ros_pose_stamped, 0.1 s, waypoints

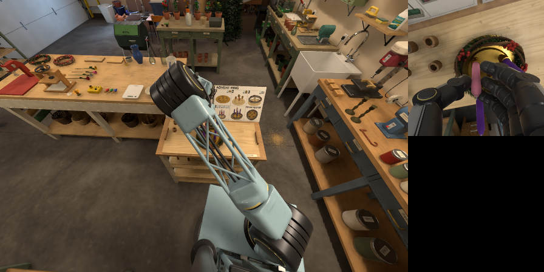R 674 364 180, 0 0 -100, -11 -99 0, 14, tips 0 -20 176, 30 15 177, 0 18 178, -30 15 177. Camera 9 220 965, 55 13 -83, 23 -97 0
pose: {position: {x: 0.6741, y: 0.3643, z: 0.1799}, orientation: {x: -0.998, y: 0.055, z: 0.000, w: 0.000}}
gripper: {position: 0.0143}
thumb: {thumb_x: 0.0000, thumb_y: -0.0196, thumb_z: 0.1755}
index: {index_x: 0.0303, index_y: 0.0151, index_z: 0.1773}
middle: {middle_x: 0.0000, middle_y: 0.0180, middle_z: 0.1785}
ring: {ring_x: -0.0303, ring_y: 0.0145, ring_z: 0.1772}

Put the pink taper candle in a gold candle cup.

pose: {position: {x: 0.6754, y: 0.3676, z: 0.2196}, orientation: {x: -0.998, y: 0.056, z: 0.002, w: 0.002}}
gripper: {position: 0.0274}
thumb: {thumb_x: 0.0000, thumb_y: -0.0277, thumb_z: 0.1756}
index: {index_x: 0.0303, index_y: 0.0235, index_z: 0.1778}
middle: {middle_x: 0.0000, middle_y: 0.0262, middle_z: 0.1786}
ring: {ring_x: -0.0303, ring_y: 0.0234, ring_z: 0.1777}
